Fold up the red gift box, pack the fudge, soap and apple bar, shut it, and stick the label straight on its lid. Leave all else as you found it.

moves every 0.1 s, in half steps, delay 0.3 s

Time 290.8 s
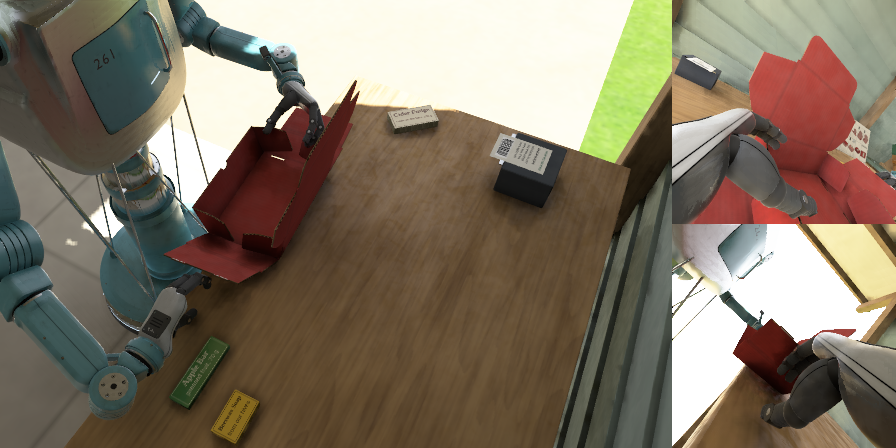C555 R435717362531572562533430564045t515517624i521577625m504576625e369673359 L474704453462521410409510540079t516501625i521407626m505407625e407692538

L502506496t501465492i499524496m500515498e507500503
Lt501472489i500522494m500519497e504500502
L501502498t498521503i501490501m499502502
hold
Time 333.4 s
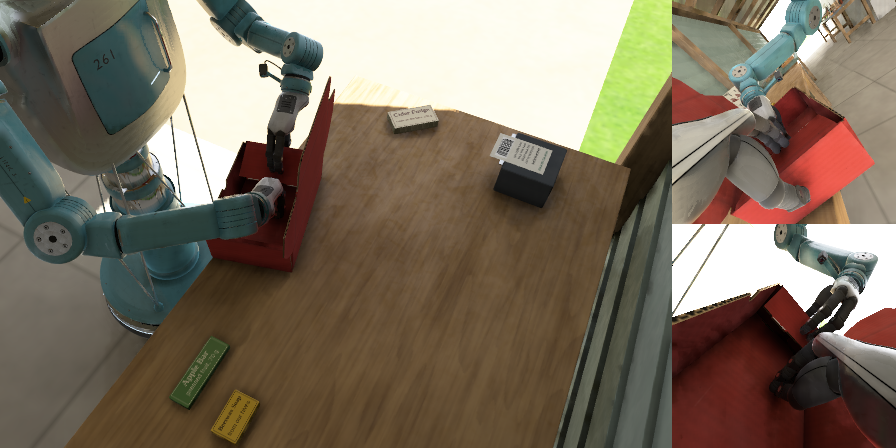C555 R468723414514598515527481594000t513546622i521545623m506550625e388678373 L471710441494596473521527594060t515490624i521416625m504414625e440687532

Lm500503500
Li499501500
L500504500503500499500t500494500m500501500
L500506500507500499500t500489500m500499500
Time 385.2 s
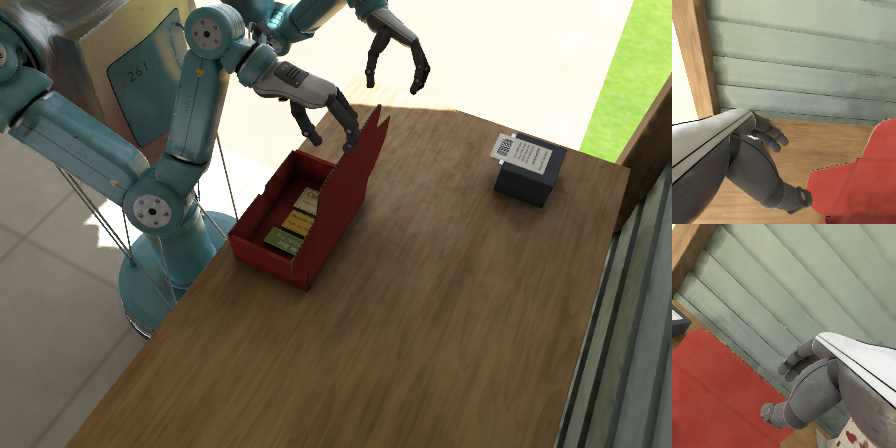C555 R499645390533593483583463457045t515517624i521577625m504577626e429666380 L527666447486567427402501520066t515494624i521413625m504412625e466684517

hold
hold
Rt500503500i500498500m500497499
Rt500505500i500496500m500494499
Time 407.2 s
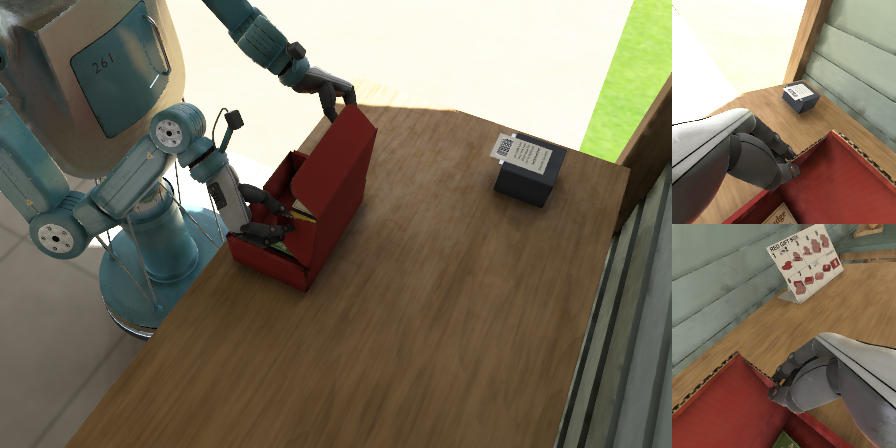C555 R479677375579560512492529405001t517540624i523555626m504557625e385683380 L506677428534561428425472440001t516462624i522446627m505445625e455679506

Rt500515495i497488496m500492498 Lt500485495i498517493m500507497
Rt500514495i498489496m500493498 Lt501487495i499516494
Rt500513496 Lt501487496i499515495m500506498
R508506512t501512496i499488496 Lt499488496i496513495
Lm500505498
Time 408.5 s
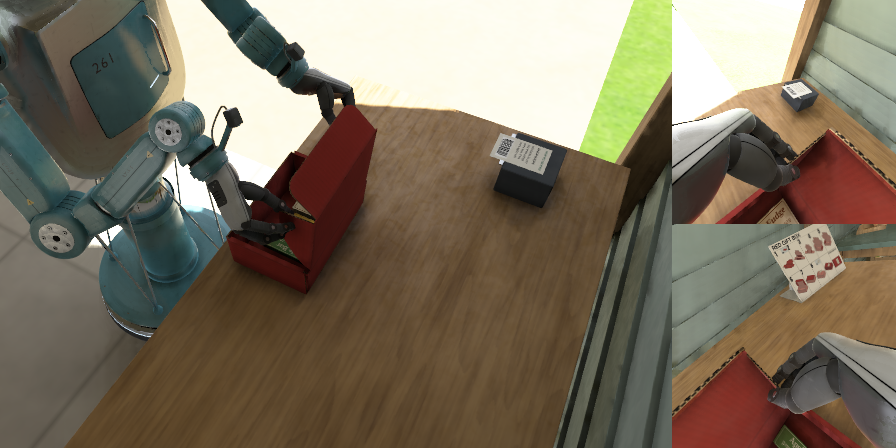C555 R478676377579559513494530405006t516537625i522558626m504559627e385684380 L505677426534560427425470441004t515464624i523444627m504444626e455680506

R491516520 L478510496496506500500
R490516517503494497500 L478512496496506498500
R490516517503494497500 L477512498496506498500
R492518518503494499500 L477514498t504487496
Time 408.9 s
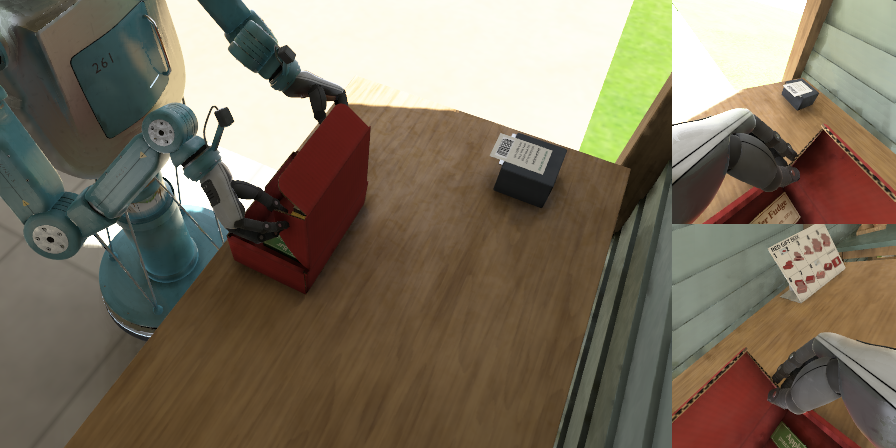C555 R476678379581558513495528404007t516537625i522559626m504559627e381685381 L501679426535559427425471441007t514465625i523443627m504444626e453681506

R492518516503494499500 L477514498497508501500
R492518516503494499500 L477516498497508501500
R492520516503494499500 L479516497497506501500
R492520516503494499500t504512496 L479518497497506501500e492504516
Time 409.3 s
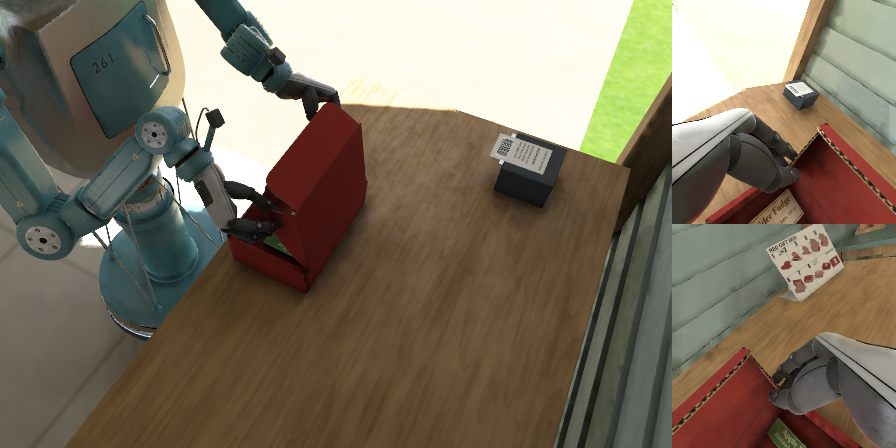C555 R473680380582556512496528404007t515537624i522559626m504558627e377687382 L498680428537557426424472441007t514465624i524443628m504444626e450683509

R495518515 L482518496497506501500
R499514513 L485514495
L490510493t505487496m500504499
hold
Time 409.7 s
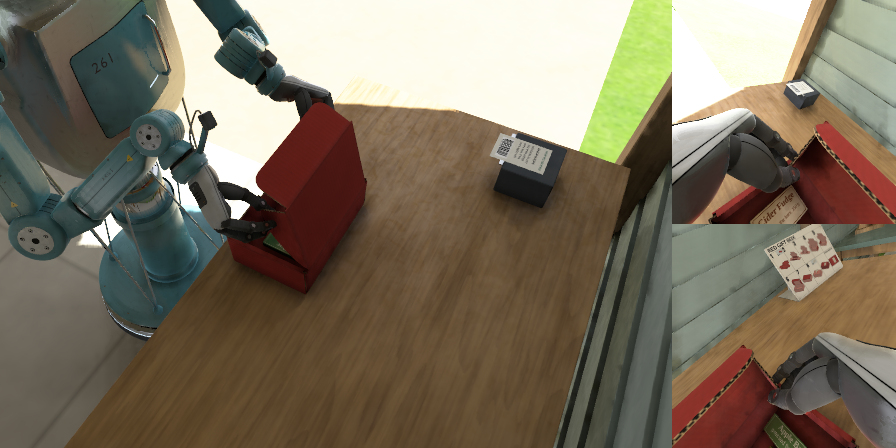C555 R470682382583554512496527404007t515536624i522559626m504558626e373689383 L495683429538555425423473442007t514465624i524443628m504445626e448685512

hold
R500514509503494499500e490500493 L489512495499506502500
R494520513e480502495 L484518497
R491524514503496499500e478504501 L481522498497504501500
R492524512 L481522498
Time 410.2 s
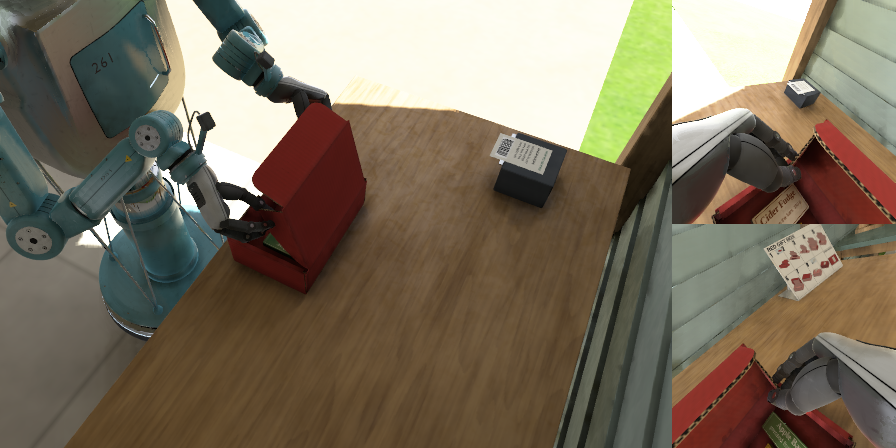C555 R469683382583554513497527404007t516536624i522559626m504557626e371689383 L494683429538554425423473442007t516466625i524443627m504445626e447685513

R492524512503496499500 L483524499497506501500
R493524510501496498500 L485524500
R494526508 L485524500498504499500
R496526509501496498500 L485524500
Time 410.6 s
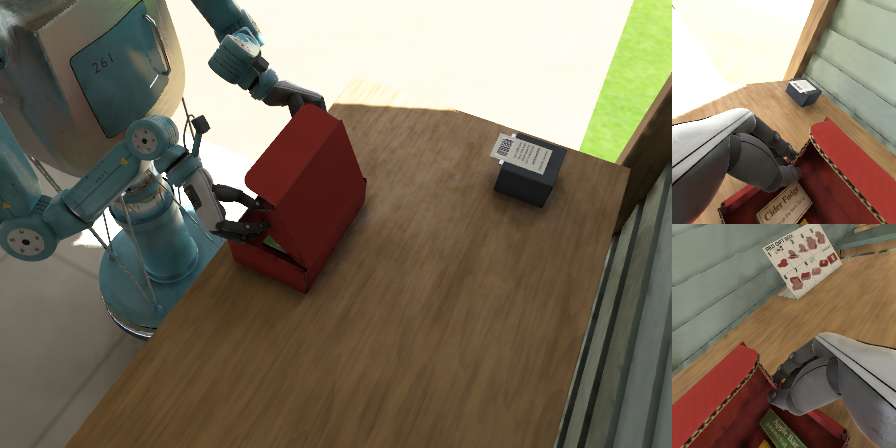C555 R467686384584553512497527404007t516536624i522558626m504557626e367690383 L492686431538553424423473442006t517465625i524443627m504445626e444687516

R496526509 L487522499
R493526510501496498500 L489524499497506501500
R494526508501496498500 L491524500496504498500
R495526506501496498500 L490524502498504499500
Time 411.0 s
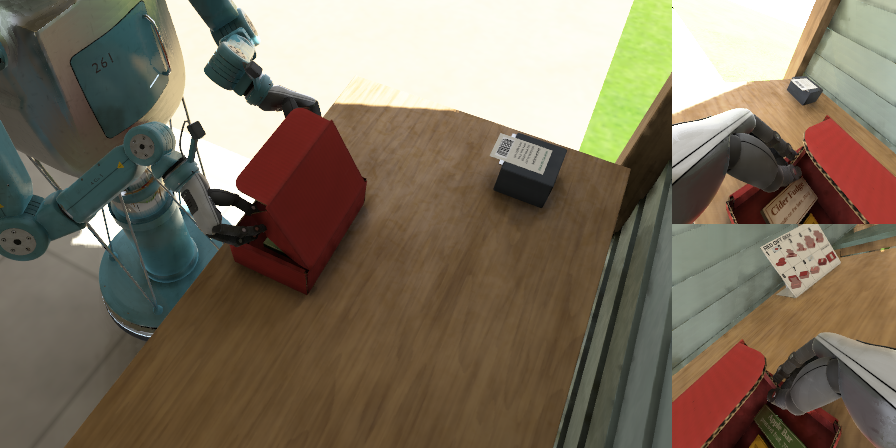C555 R465690385585551512498526403006t517536624i522558626m504556626e362690384 L489690432539551424422474443006t517465624i523443627m504446626e441688519

R496528505501496498500 L491526500498504499500e496500518
R497526505501496498500 L494524499498504499500
R500518504501496498500 L495516497
hold
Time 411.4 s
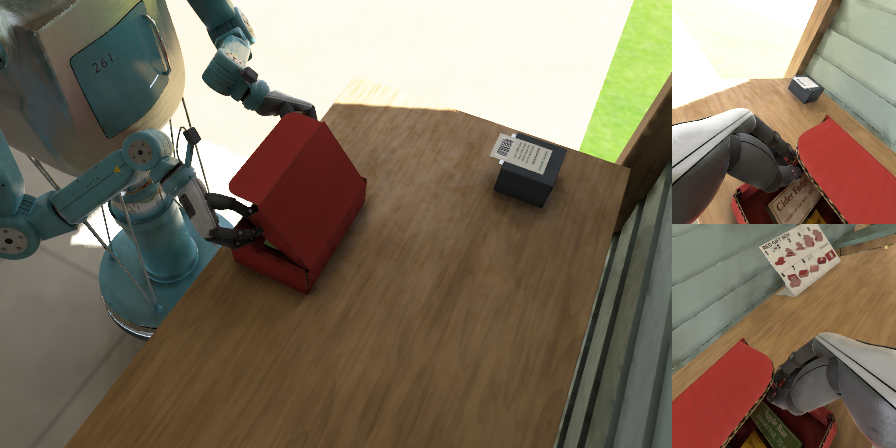C555 R463694386586549512499525403005t517537624i522558626m504555626e357691384 L487694433540549423421475444005t517465624i523444627m504446626e438689523

hold
Lt502488496m500502498
hold
R501504498 L501504498
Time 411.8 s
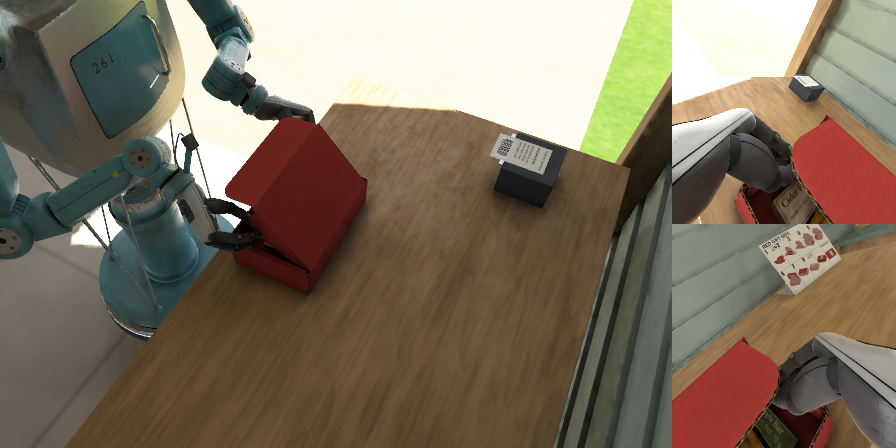C555 R462697386587548512500524403004t517537624i522557626m504555625e355691385 L487697433540548422421476444004t517465624i523444627m504448625e438689525

R500504496 L503504503
R499504493 L505504504
R497502492e494494484 L505504504
R497502492e494494484 L505504504
R499502493t501510497i498491497m500500501e494494489 L505504504
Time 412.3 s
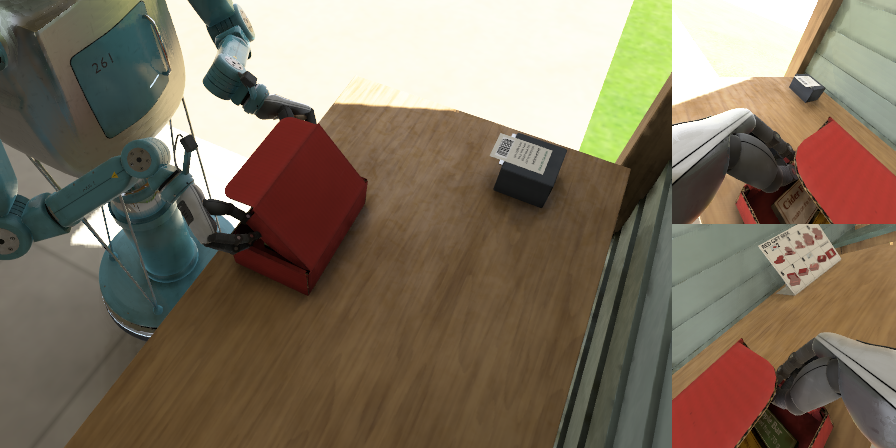C555 R462697385587548512500524403004t517537624i522557626m504555625e354691384 L487697434540548422421476444002t516464624i523445627m504450623e438689525

R500502496
Lt504489497
hold
hold
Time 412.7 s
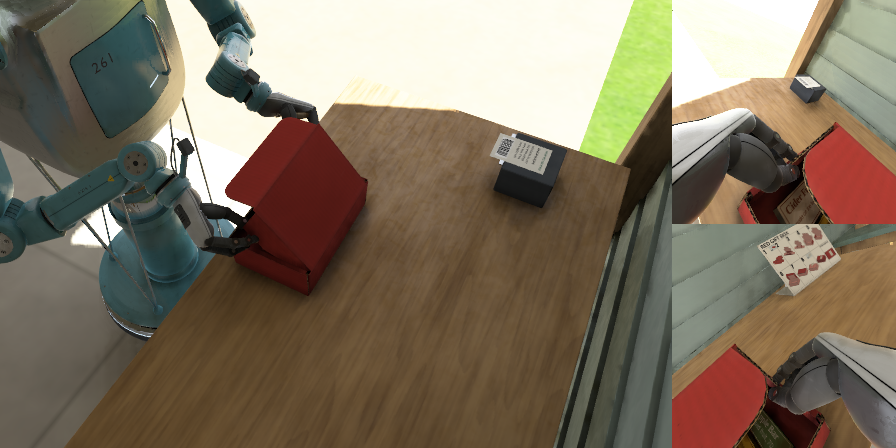C555 R461697383587548513500525403000t516540623i522557626m504551624e353690382 L488697436540548422421475444000t516463623i523445627m504450623e438688527

Rt501504499i500495499
Rt500499500i501500500
Ri500501500m500501500 L501502498
Rt500499500i499502500m500502500
Rt500498500i499502500m500503500
R500500500500500500500t500497500i500502499m500504500
Rt500490500i500508499m500512501
Rt499485501i500513499m500515501
R503500499t499488501i500510500m500515501
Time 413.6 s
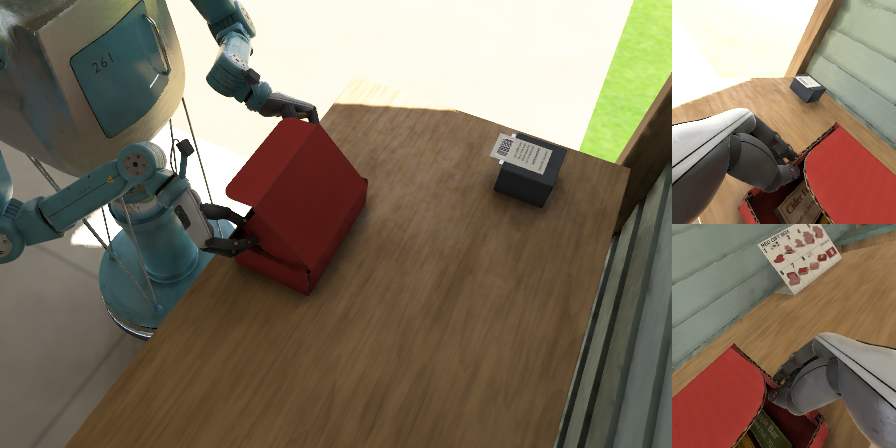C555 R461697384587548513501525403004t516538624i521560627m504552624e353689382 L488697436540548422421475445000t516463624i523445627m504450623e438688527

Ri500505500
hold
Ri500499500
hold
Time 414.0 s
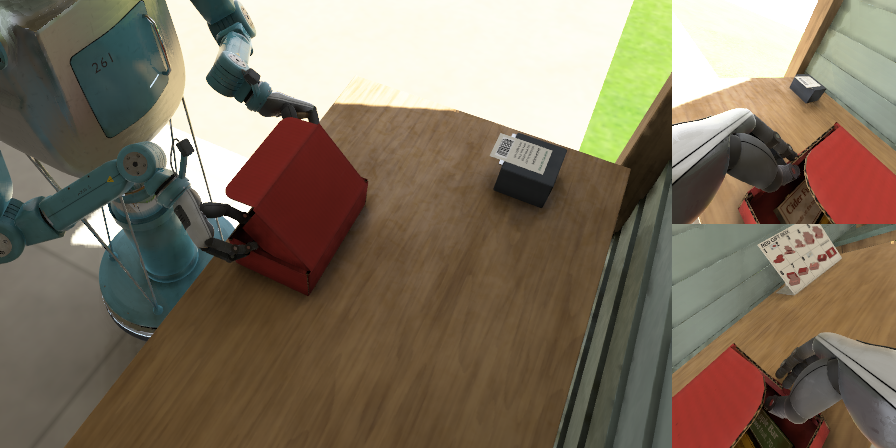C555 R461697384587548513501525403029t515525624i521571626m504567625e353689382 L488697436540548422421475445000t516463624i523445627m504450623e438688527

hold
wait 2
R477500503
R456498504
R457494493498496504500
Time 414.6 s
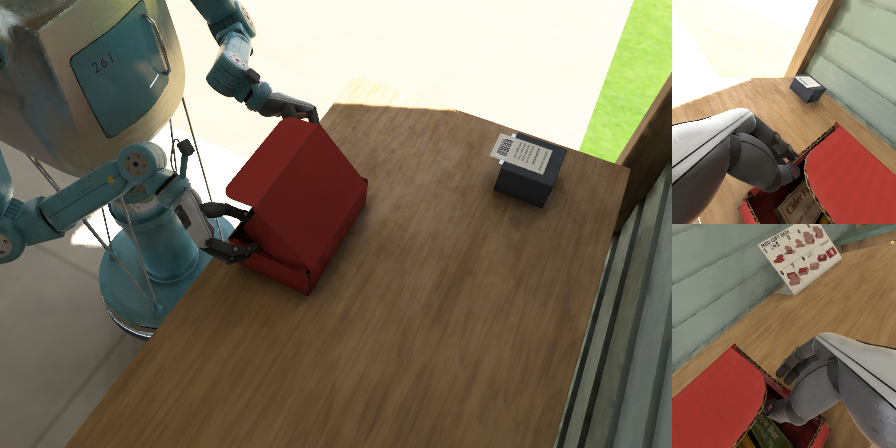C555 R461697383587548513501525403034t515522625i521571626m504571625e353689382 L488697436540548422421475445000t516463624i523445627m504450623e438688527

R468492479498492508500e472480461
R475488460496484514500e478464433
R478484448493476519500e482450415
R483480455492474523500e491446419
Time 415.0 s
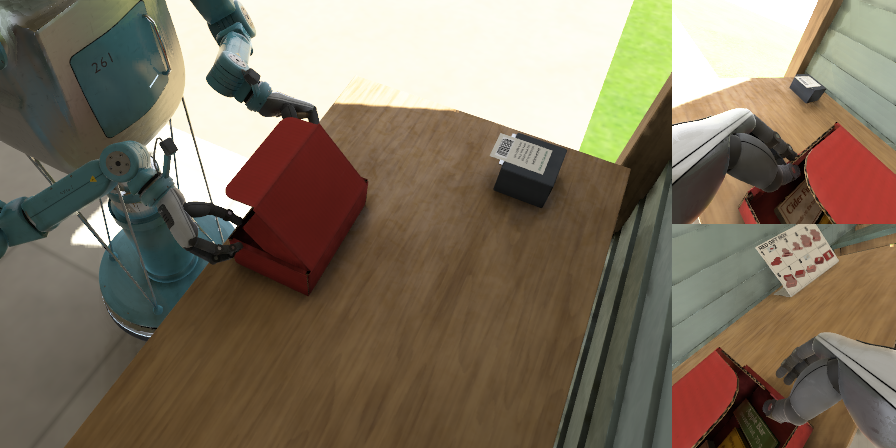C555 R453696383585550515502524403034t515522625i521571626m504571625e346688380 L488697436540548422421475445000t517463624i523445627m504450623e438688527

R490478469491474520500e503450431 Lt504490497i497516494
R498474481489474519500e512458446
R503472488487476518500e522466457
R509470491484478517500e530470463
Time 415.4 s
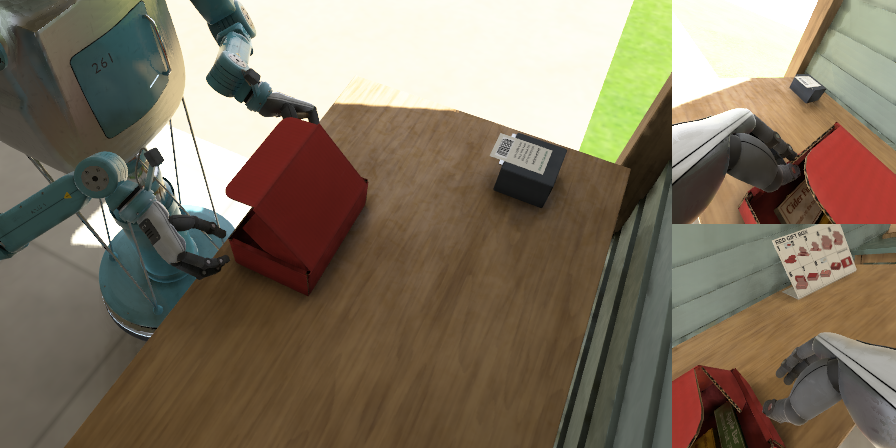C555 R448693374574562525516521403034t515522625i521571626m504571625e343679364 L488697436540548422421475445000t517463624i523445627m504450623e438688527

R510470493482478516500
R511466494482478516500
R513466495479480517500
R515466496477480516500
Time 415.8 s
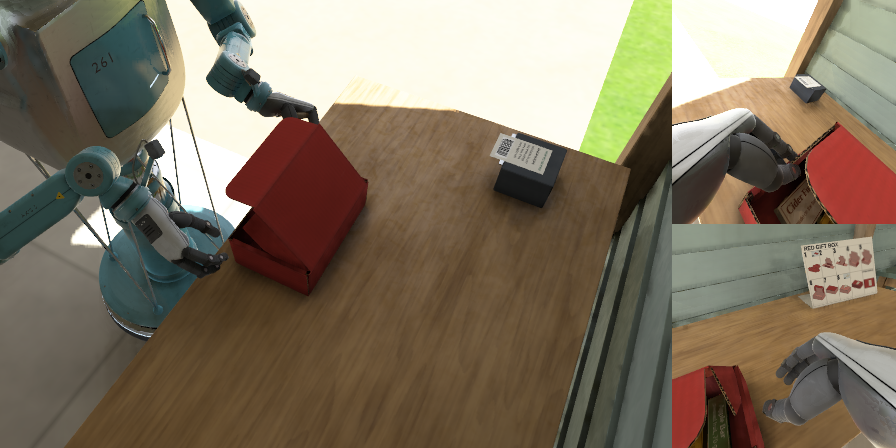C555 R449687372560574530530513406034t515522625i521571626m504571625e347671354 L488697436540548422421475445000t517463624i523446627m504450623e438688527

R515466496478480514500
R515468496477482511500
R514470498477482511500
R514472502480482511500
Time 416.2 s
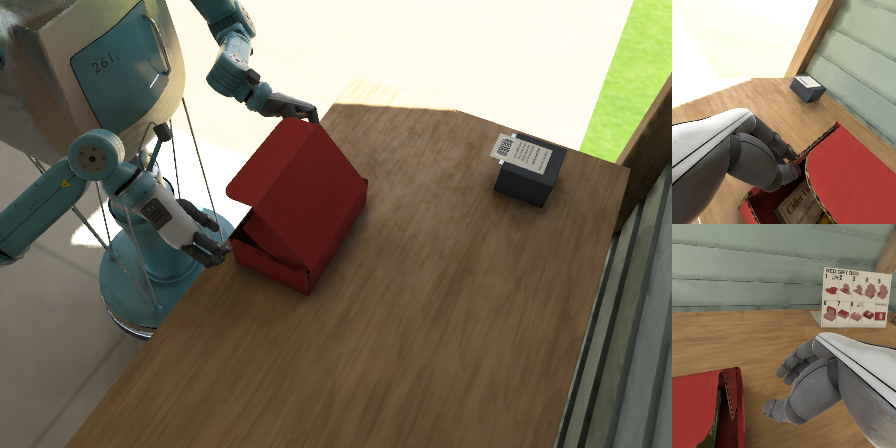C555 R451680370546585525544502410034t515522625i521571626m504571625e356666349 L488697436540548422421475444000t517463624i523446627m504450623e438688527

R515476507481482509500
R517476515477482507500
R520474524475482506500
R524474535476480504500
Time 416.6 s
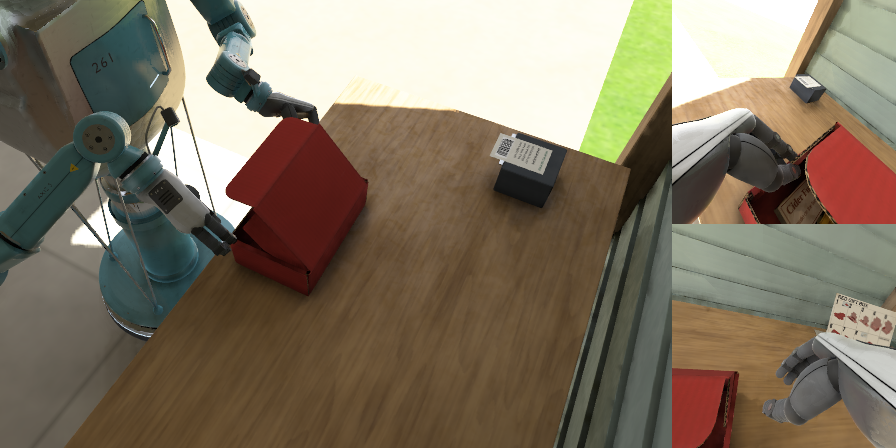C555 R453674370536592516556492418034t515522625i521571626m504571625e365662347 L488697436540548422421475444000t517463624i523446627m504450623e438688527

R525476542476480504500
R527478547476480504500e562488513
R527480552477480503500e561486515
R526482554479482502500
